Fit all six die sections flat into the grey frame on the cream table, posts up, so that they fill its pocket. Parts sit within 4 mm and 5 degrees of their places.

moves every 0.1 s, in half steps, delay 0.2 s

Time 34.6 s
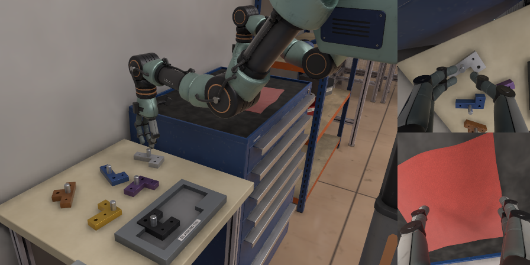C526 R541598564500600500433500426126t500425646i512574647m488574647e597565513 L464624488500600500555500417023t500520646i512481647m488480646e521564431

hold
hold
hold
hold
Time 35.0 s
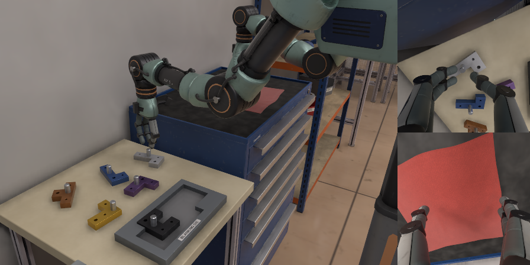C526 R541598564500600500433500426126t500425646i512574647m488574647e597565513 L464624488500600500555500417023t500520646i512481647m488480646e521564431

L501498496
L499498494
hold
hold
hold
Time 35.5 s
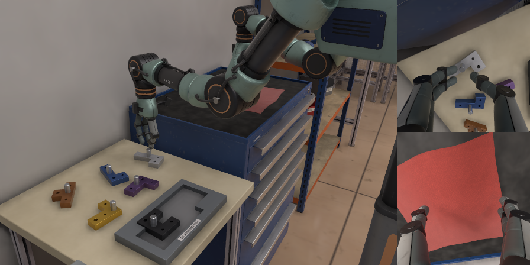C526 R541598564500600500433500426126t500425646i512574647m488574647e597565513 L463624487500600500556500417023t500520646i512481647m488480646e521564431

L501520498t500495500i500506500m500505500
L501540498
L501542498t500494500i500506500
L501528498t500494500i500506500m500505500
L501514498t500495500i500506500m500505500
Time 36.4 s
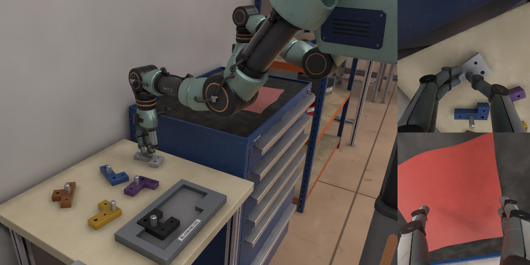C526 R541598564500600500433500426126t500425646i512574647m488574647e597565513 L463632488500600500556500417007t500512646i512488647m488489647e520563431

Lt500498500m500503500
Lt500492497i500506498m500503498
Lt500486494i500510496m500506496
Lt500485492i500512495m500508495
L501496498t500489495i500510496m500504498
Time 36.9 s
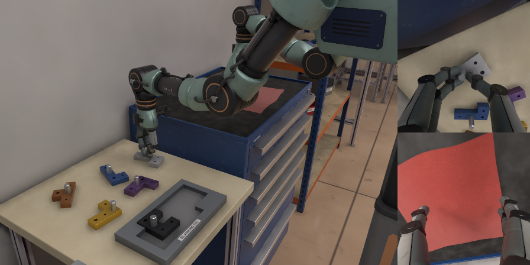C526 R541598564500600500433500426126t500425646i512574647m488574647e597565513 L463632487500600500556500417004t500511646i512487647m488493647e520563431

L503488500t500489495i500512495m500501500
L503476500i500513495
L503456500t500488494m500501500
L501444498t500487493i500515494m500503499
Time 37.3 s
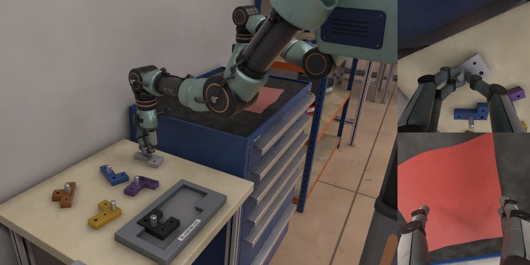C526 R541598564500600500433500426126t500425646i512574647m488574647e597565513 L463632487500600500556500417000t500508645i512487647m488497644e520564431

L501448498t500486492i500516493m500505498
L501460498i500517493
L503476500t500486493m500504499
Lm500502499
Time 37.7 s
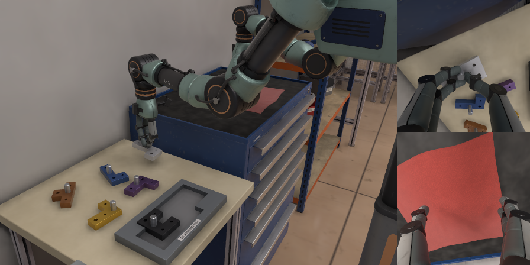C526 R541598564500600500433500426126t500425646i512574647m488574647e597565513 L463623487500600500556500417000t500507644i512487647m488497644e521564431

hold
hold
L507482483500490500500i500518492
L515472466503476500500
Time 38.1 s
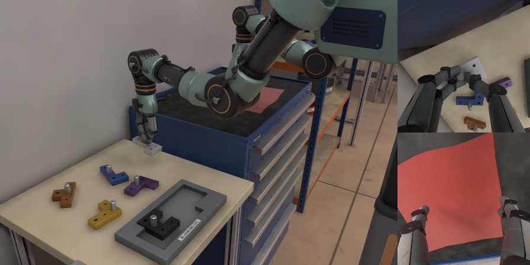C526 R541598564500600500433500426126t500425646i512574647m488574647e597565513 L463621487500600500556500417000t500507644i512487647m488498644e521564431

L526478437506456499500
L537490413506438499500
L543496397505428496500
L544496393506424495500
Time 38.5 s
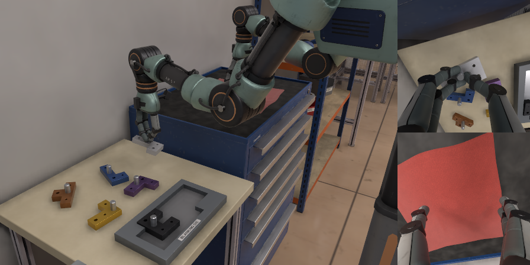C526 R541598564500600500433500426126t500425646i512574647m488574647e597565513 L466617481500600502570502428000t500507644i512487647m488498644e524568425

L542496395508424493500
L544498393506420492500i500519491m500501500
L544496396506422492500
L543496397506424492500
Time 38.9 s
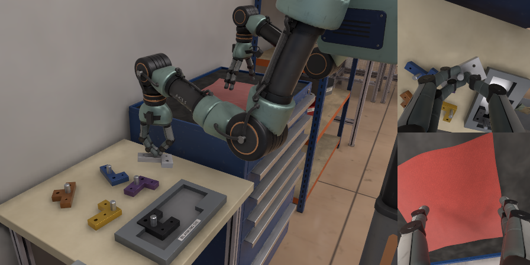C526 R541598564500600500433500426126t500425646i512574647m488574647e597565513 L475617458500600507597501476000t500507644i512487647m488498644e532576401

L541496404505428489500
L536498417505438489500
L525506446505460494500
L514514471501478496500
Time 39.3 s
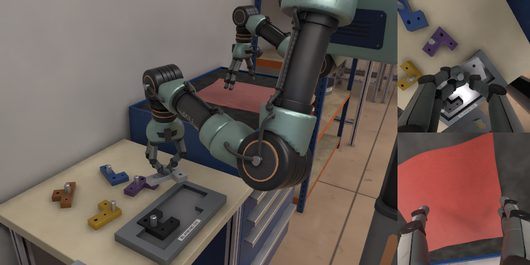C526 R541598564500600500433500426126t500425646i512574647m488574647e597565513 L483617436501599512595495531000t500507644i512487647m488498644e533571369

L506522492
L503528500500498500500
L503518500
hold
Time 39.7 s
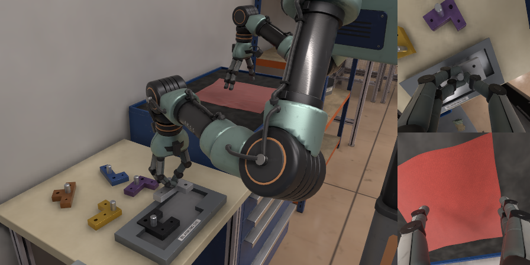C526 R541598564500600500433500426126t500425646i512574647m488574647e597565513 L486621429502599514587491549000t500507644i512487647m488498644e533566357

L504496498
hold
Li500520490m500501500
hold
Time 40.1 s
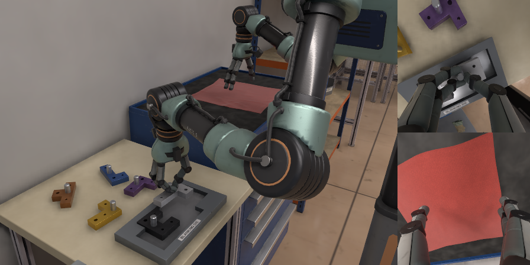C526 R541598564500600500433500426126t500425646i512574647m488574647e597565513 L486624429502599514587492549000t500507644i512487647m488498644e534566358

hold
hold
L502494501
L503494502
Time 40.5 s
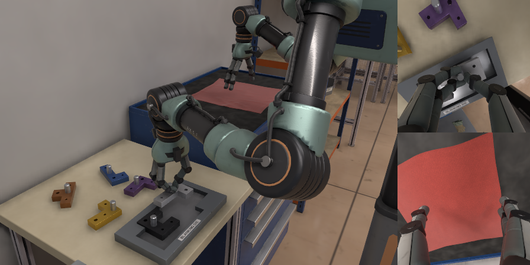C526 R541598564500600500433500426126t500425646i512574647m488574647e597565513 L486624429502599514587492549000t500507644i512487647m488498645e535566358

R503498500
hold
hold
L503496500501492496500i500520490m500500501
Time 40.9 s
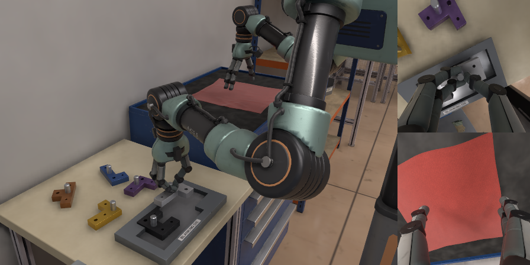C526 R541598564500600500433500426126t500425646i512574647m488574647e597565513 L487624429502599514587492549000t500507644i512487647m488498645e535567358

L503498500502486494500
L501500498502490494500
L501504498
L503506500500500500500
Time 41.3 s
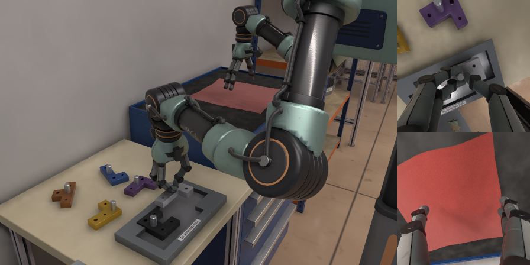C526 R541598564500600500433500426126t500425646i512574647m488574647e597565513 L487624429504599515583489554000t500507644i512487646m488498645e534566358

L504506501
L504508501
L501508498
L498508499
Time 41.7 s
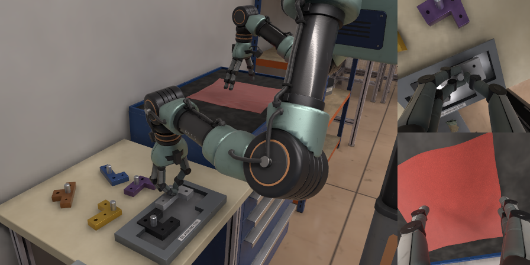C526 R541598564500600500433500426126t500425646i512574647m488574647e597565513 L487626429505599515583488555000t500507644i512487646m488498645e534567359

L498508499
L500508500
L503504500
L503500500
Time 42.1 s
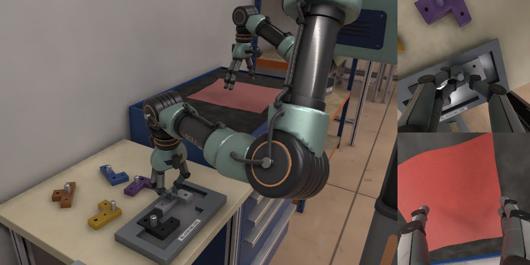C526 R541598564500600500433500426126t500425646i512574647m488574647e597565513 L486629429505599515583488555000t500507644i512487646m488498645e535568360

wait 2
L503500500t500494497i500511496
Lt500499500i500501500
Lt500502500i500499500m500498500
Lt500503500i500497500m500497500
Lt500504499i500497499m500495500
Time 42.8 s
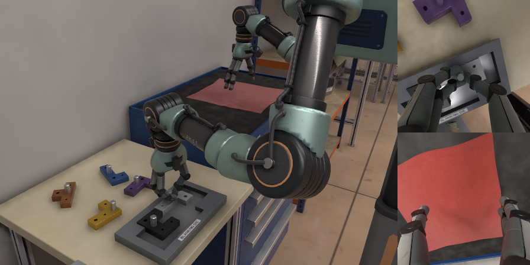C526 R541598564500600500433500426126t500425646i512574647m488574647e597565513 L486630429504599515583488554000t500508645i512486647m488498645e536568360

Lt500509500i500492500m500486501
L501498498t500510501i500490500m500481502
Li500490500m500480502
Li500498500m500485501
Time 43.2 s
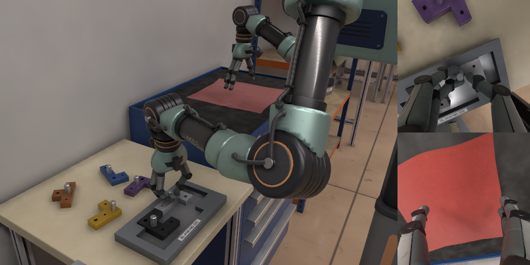C526 R541598564500600500433500426126t500425646i512574647m488574647e597565513 L486630429505599515583488555011t500514645i512480647m488491645e536568360

Lt500502500i500504500m500493501
L503484500i500506500
L501458498m500499501
L494452505499502502500m500503500
